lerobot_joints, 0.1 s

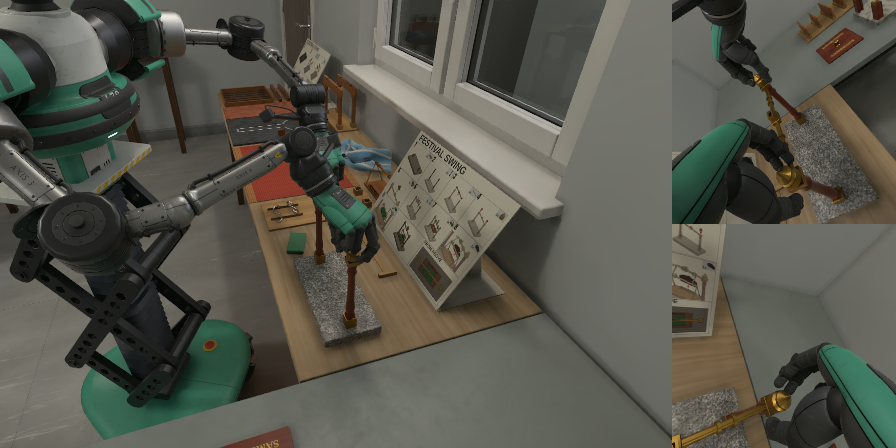R joints 56 23 -57 86 21 -87 66, 590 -106 225, 0 0 -100, 94 -33 0, 32, tips 14 23 124, 24 71 126, 6 70 125, -10 40 62, -21 40 56. L joints 83 49 -95 101 87 -43 -10, 490 89 222, 0 1 -100, -51 86 1, 33, tips 15 -22 125, 24 -71 126, 6 -71 126, -10 -41 65, -22 -40 58. Torso joints 335. Base. Camera 643 -688 697, -12 81 -58, 99 15 1
{"right_j1.pos": 56.2, "right_j2.pos": 23.4, "right_j3.pos": -57.3, "right_j4.pos": 85.7, "right_j5.pos": 21.1, "right_j6.pos": -86.7, "right_j7.pos": 65.9, "right_grip.pos": 34, "right_thumb_x.pos": 14.4, "right_thumb_y.pos": 23.2, "right_thumb_z.pos": 124.3, "right_index_x.pos": 23.8, "right_index_y.pos": 70.5, "right_index_z.pos": 125.6, "right_middle_x.pos": 6.4, "right_middle_y.pos": 70.4, "right_middle_z.pos": 125.4, "right_ring_x.pos": -9.6, "right_ring_y.pos": 40.3, "right_ring_z.pos": 62.3, "right_little_x.pos": -21.5, "right_little_y.pos": 39.5, "right_little_z.pos": 56.3, "left_j1.pos": 83.0, "left_j2.pos": 49.0, "left_j3.pos": -95.4, "left_j4.pos": 100.5, "left_j5.pos": 87.2, "left_j6.pos": -42.7, "left_j7.pos": -9.9, "left_grip.pos": 35, "left_thumb_x.pos": 15.0, "left_thumb_y.pos": -22.4, "left_thumb_z.pos": 124.7, "left_index_x.pos": 23.7, "left_index_y.pos": -70.6, "left_index_z.pos": 125.8, "left_middle_x.pos": 5.9, "left_middle_y.pos": -71.0, "left_middle_z.pos": 125.9, "left_ring_x.pos": -9.6, "left_ring_y.pos": -40.8, "left_ring_z.pos": 65.0, "left_little_x.pos": -21.6, "left_little_y.pos": -39.8, "left_little_z.pos": 58.4, "t1.pos": 334.7, "forward.pos": 0.0, "left.pos": 0.0, "turn_left.pos": 0.0}

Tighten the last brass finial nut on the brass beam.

{"right_j1.pos": 56.0, "right_j2.pos": 29.4, "right_j3.pos": -57.4, "right_j4.pos": 88.3, "right_j5.pos": 31.0, "right_j6.pos": -74.5, "right_j7.pos": 47.6, "right_grip.pos": 34, "right_thumb_x.pos": 14.6, "right_thumb_y.pos": 22.4, "right_thumb_z.pos": 124.3, "right_index_x.pos": 23.8, "right_index_y.pos": 70.6, "right_index_z.pos": 125.6, "right_middle_x.pos": 6.6, "right_middle_y.pos": 70.7, "right_middle_z.pos": 125.4, "right_ring_x.pos": -9.6, "right_ring_y.pos": 40.3, "right_ring_z.pos": 64.3, "right_little_x.pos": -21.4, "right_little_y.pos": 39.5, "right_little_z.pos": 58.5, "left_j1.pos": 84.0, "left_j2.pos": 49.7, "left_j3.pos": -97.5, "left_j4.pos": 107.5, "left_j5.pos": 63.8, "left_j6.pos": -44.9, "left_j7.pos": 27.9, "left_grip.pos": 35, "left_thumb_x.pos": 15.0, "left_thumb_y.pos": -22.0, "left_thumb_z.pos": 124.7, "left_index_x.pos": 23.5, "left_index_y.pos": -70.7, "left_index_z.pos": 125.8, "left_middle_x.pos": 5.9, "left_middle_y.pos": -71.1, "left_middle_z.pos": 125.9, "left_ring_x.pos": -9.6, "left_ring_y.pos": -39.8, "left_ring_z.pos": 65.6, "left_little_x.pos": -21.3, "left_little_y.pos": -39.0, "left_little_z.pos": 58.8, "t1.pos": 335.0, "forward.pos": 0.0, "left.pos": -0.1, "turn_left.pos": 0.0}
